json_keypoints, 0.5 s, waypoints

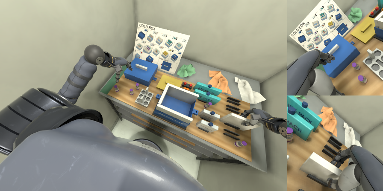R 518 -399 116, 0 0 -100, 100 1 0, 32, tips 15 23 125, 24 69 126, 6 71 126, -10 40 66, -21 39 60. L 421 318 225, 0 0 -100, -98 17 0, 96, tips 15 12 123, 21 -106 124, 4 -106 125, -13 -107 122, -28 -104 102. Base. Camera 110 30 685, 44 23 -87, 45 -89 0
{"right": {"points": [518.3, -399.0, 235.6, 492.2, -399.3, 115.6, 543.8, -398.9, 115.5], "thumb": [14.7, 23.0, 124.5], "index": [23.8, 68.5, 125.9], "middle": [6.1, 70.6, 125.5], "ring": [-10.1, 40.1, 66.0], "little": [-21.4, 39.2, 59.9]}, "left": {"points": [421.2, 317.4, 344.9, 363.8, 327.8, 225.2, 478.0, 307.6, 224.7], "thumb": [15.0, 12.0, 123.1], "index": [21.1, -105.7, 124.2], "middle": [4.0, -106.2, 125.3], "ring": [-12.6, -106.9, 121.5], "little": [-28.2, -104.4, 102.2]}, "base": [0.0, 0.0, 0.000]}

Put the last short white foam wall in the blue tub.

{"right": {"points": [519.0, -399.3, 231.2, 508.4, -399.6, 111.2, 529.6, -399.4, 111.3], "thumb": [14.8, 32.2, 124.6], "index": [23.8, 54.7, 126.1], "middle": [6.1, 59.0, 125.6], "ring": [-10.1, 40.0, 65.8], "little": [-21.2, 39.2, 60.0]}, "left": {"points": [421.0, 317.8, 344.9, 363.5, 328.2, 225.1, 477.8, 308.1, 224.7]}, "base": [0.1, 0.0, 0.000]}
